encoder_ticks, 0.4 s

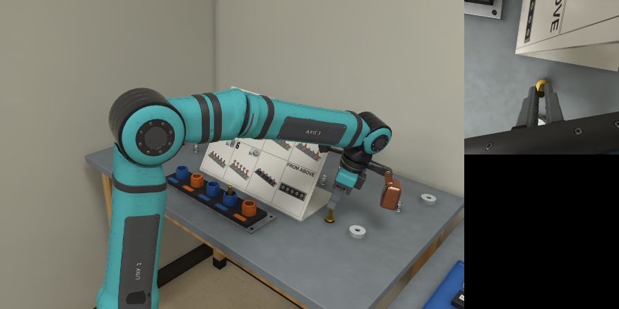R joints -2 3 102 12 85 45, 641 70 60, -20 20 -96, 71 71 0, 11. Base. Camera 12 -708 664, 35 83 -43, 92 -39 1
2020,2087,3209,2182,3020,2562,11,0,0,2048

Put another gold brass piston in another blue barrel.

2030,2045,3206,2181,3063,2570,6,0,0,2048
